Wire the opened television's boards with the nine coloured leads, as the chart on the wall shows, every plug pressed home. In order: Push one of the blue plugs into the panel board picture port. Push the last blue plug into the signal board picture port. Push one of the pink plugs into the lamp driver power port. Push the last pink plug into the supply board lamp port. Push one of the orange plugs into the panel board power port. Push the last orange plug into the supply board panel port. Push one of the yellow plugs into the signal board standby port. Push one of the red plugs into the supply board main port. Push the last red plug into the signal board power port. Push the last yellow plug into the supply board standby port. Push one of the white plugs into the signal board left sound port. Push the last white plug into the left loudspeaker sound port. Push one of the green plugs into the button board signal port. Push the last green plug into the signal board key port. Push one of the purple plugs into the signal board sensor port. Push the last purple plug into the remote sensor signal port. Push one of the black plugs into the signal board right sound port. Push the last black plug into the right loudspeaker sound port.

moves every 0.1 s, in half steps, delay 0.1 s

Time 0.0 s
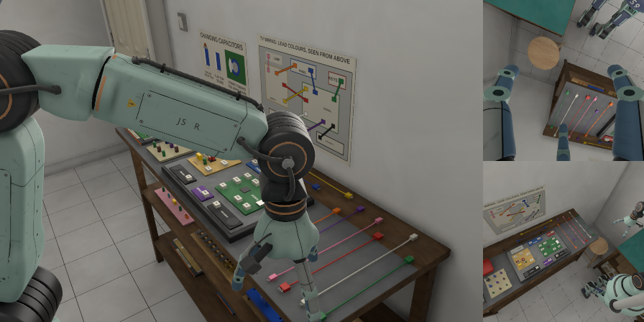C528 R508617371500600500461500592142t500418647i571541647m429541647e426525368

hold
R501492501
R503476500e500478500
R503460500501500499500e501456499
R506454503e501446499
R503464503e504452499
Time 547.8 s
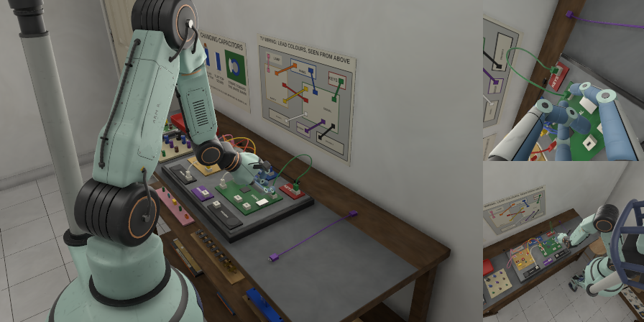C528 R507654505564570532436571471031t500528602i518510646m482510647e458528459

R525492467508560524500
R524494472513562525500
R525498477517560527500
R528498480520558528500
R529498482523556525500
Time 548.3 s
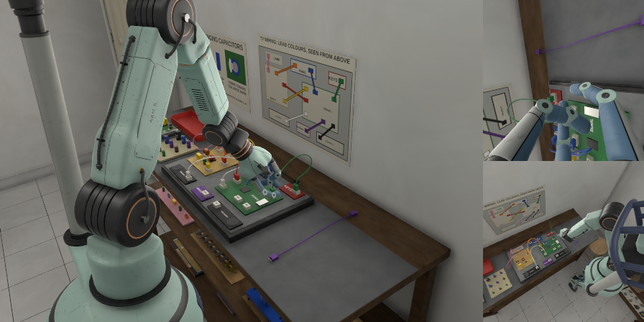C528 R513652495559581506419557514031t500528602i518510646m482510647e459524454

R528500480526558526500
R528500480530556525500
R529500479534556523500
R531500478534556520500
R531502482533554515500
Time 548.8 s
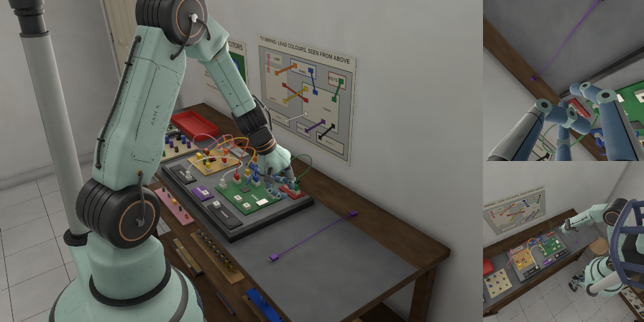C528 R521652489537593504434524571031t500528602i518510646m482510647e465524447

R535504484534554513500
R540506483534556510500
R547508486536556506500
R551510488537556503500
R554514493538556502500
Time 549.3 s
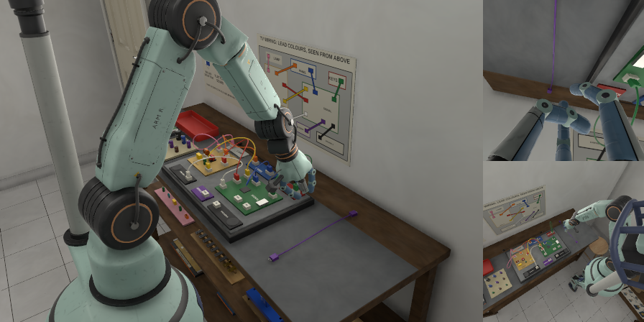C528 R532653485532593517480489597031t500528602i518510646m482510647e472525442

R556514502538554502500
R557516508540552503500
R560520511542550504500
R559524517545550507500
R556530519545550507500
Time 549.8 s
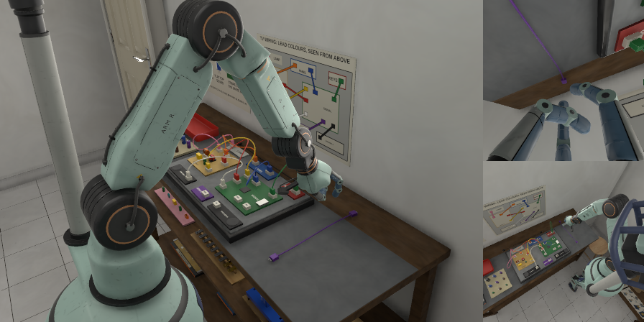C528 R546657486541586530525458587031t500528602i518510646m482510647e482531442

R552536521540548503500
R548540525533546501500
R535540521523534501500
R523534515512520499500
R513522508
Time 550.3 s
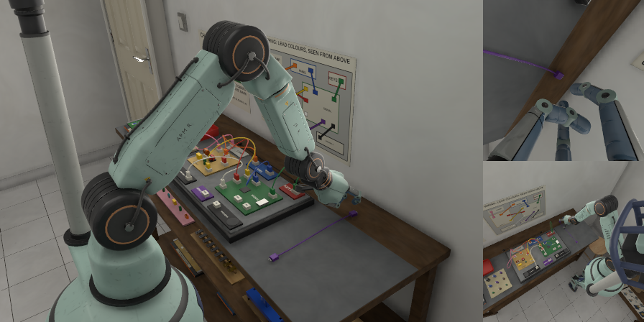C528 R561667492554575538560434545031t500528602i518510646m482510647e493543448

R504506502500502500500
R500500500
hold
R500504503
R504516512500510500500
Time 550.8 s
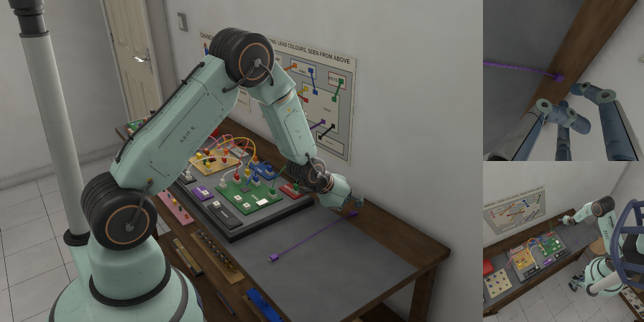C528 R563670493555575537562433541031t500528602i518510646m482510647e494546450

R508530521502518499500
R505540516500518500500
R501542504500516500500
R498532501500510500500
R501522502
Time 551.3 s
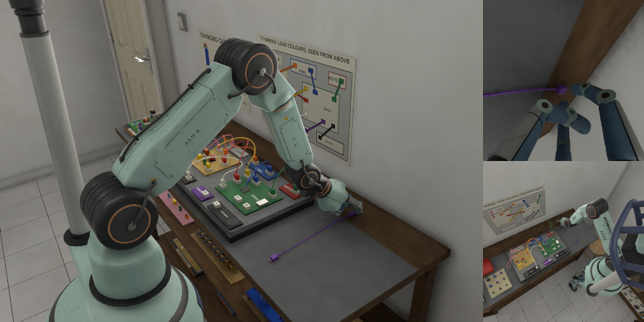C528 R564677496559575530566433534031t500528602i518510646m482510647e496553456

R500512500
hold
hold
hold
Ri493497501m507496500
Ri492496500m508495499
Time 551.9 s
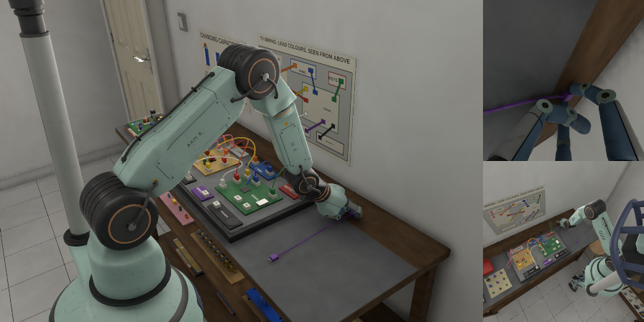C528 R564681496560574529567433532031t500528602i518510646m482510647e497555457

Ri492496499m508495499
Ri490494497m509494498
Ri490493496m509494497
Ri491494497
Ri491495496
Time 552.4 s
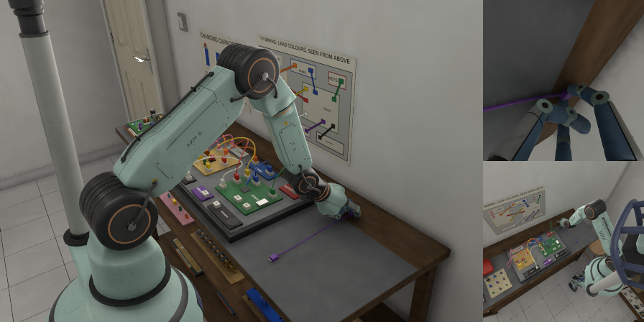C528 R564680496561574529567433531024t500528602i514507648m486508648e497555457

Rm509495496
Ri491496496
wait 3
R500502500
R500498500m510494496
hold
R498500501500500500500i491498496m509496496
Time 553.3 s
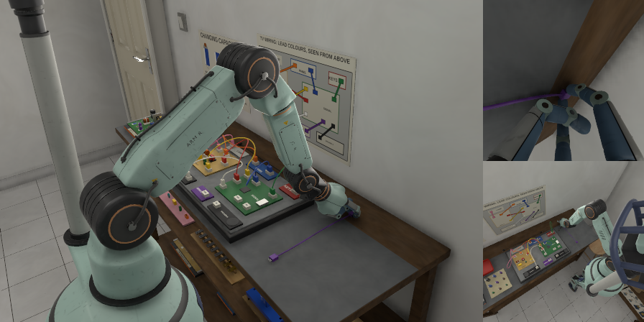C528 R564680496560574529567433532023t500528602i514506648m486506648e497555457

Ri491499497
Ri491500497
Ri488495495m511495496
Ri485494492m515493492
hold
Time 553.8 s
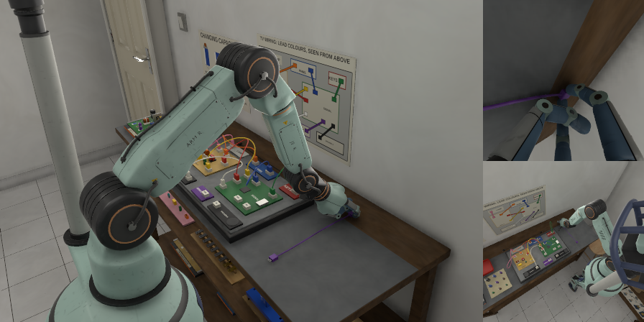C528 R564680496561574529567433532022t500528602i513505648m486506649e497554457

Rm515494492
R499502498i486496493
hold
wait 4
R500478500502500499500
R500450500502498496500
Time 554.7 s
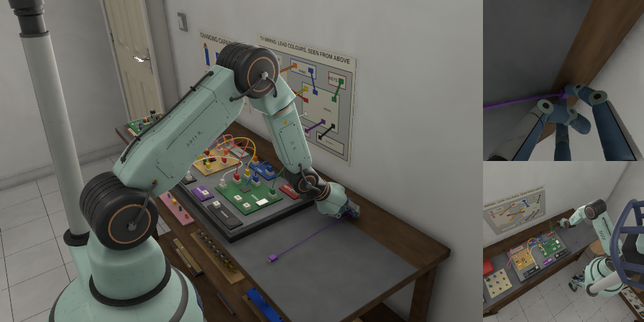C528 R564680496561574529567433532022t500528602i513504647m486504648e497554457

R502422499501488494500
R499408498495474494500
R493398500483458493500
R481394501473448493500
R460408499464448491500
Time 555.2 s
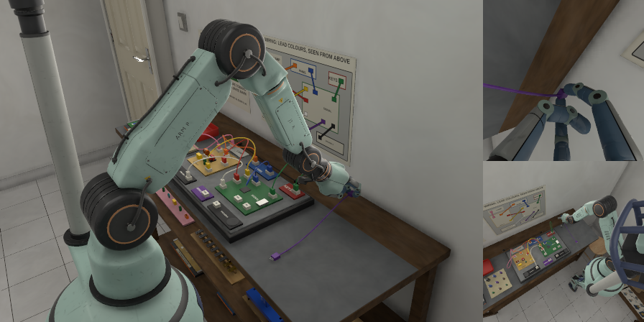C528 R563658497558572537556431547021t500528602i513502647m486502647e489539448

R443426499460450492500
R426452504458450496500
R416476507456450500500
R415490512457448502500
R417500515459446505500
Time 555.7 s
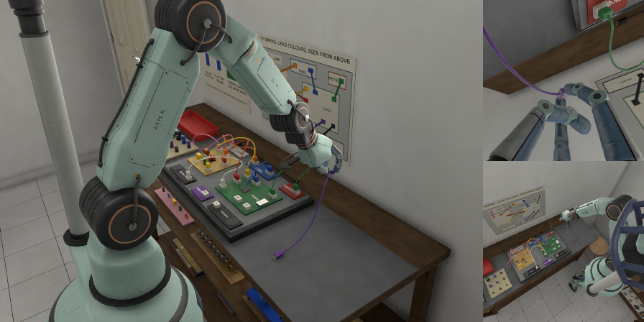C528 R547641497545583533519455587021t500528602i513502647m486502647e472524441

R423506516460446502500
R430508516459446498500
R441508513459448495500
R449508515460448489500
R455510513461450484500
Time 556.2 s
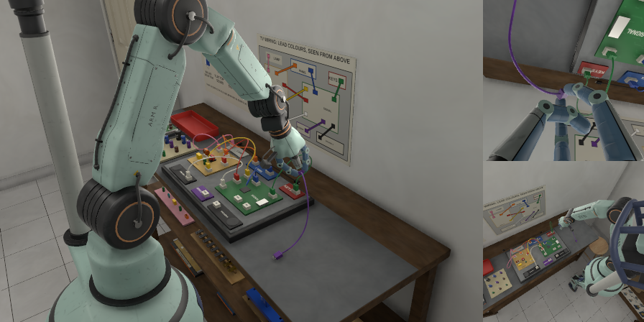C528 R527642500533593518471492595021t500528602i513502647m486502647e465522444

R455512510460450479500
R457512509465452476500
R458512511467452475500
R458512511467450472500
R458512511470450470500
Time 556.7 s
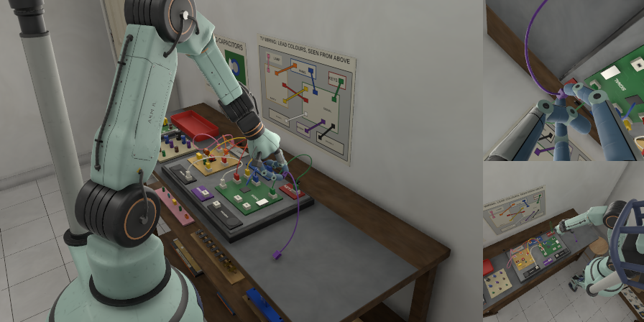C528 R515645502547588504433533567021t500528602i513502647m486502647e458523451

R457512512474448472500
R457514512476446473500
R458516511478446474500
R457518512483444473500
R452522515487440475500
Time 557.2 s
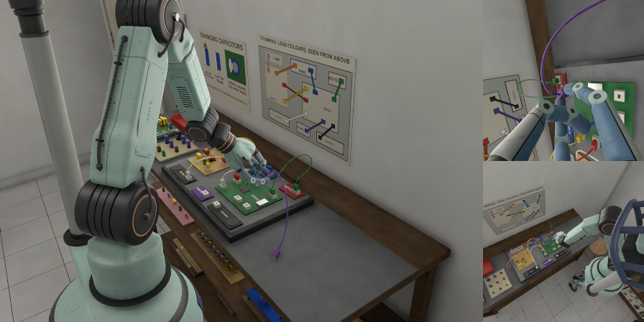C528 R505648505565575511425562522021t500528602i513502647m486502647e452525458

R447526519489438478500
R447532519493444487500
R449536518495450494500
R461538514496468498500
R473538510496484501500
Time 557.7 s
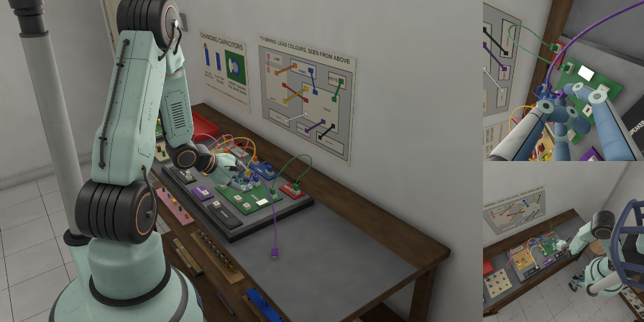C528 R490656511563565542439575474021t500528602i513502647m486502647e449530466

R487524507
R497506502
hold
hold
hold
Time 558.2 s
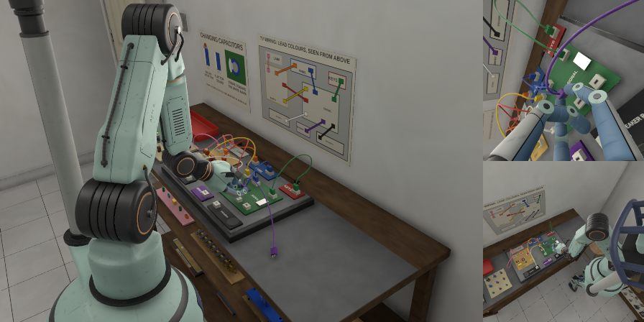C528 R486661513560566545441575469021t500528602i513502647m486502647e449533471

hold
hold
hold
R490504497494500499500
R478506494489500495500
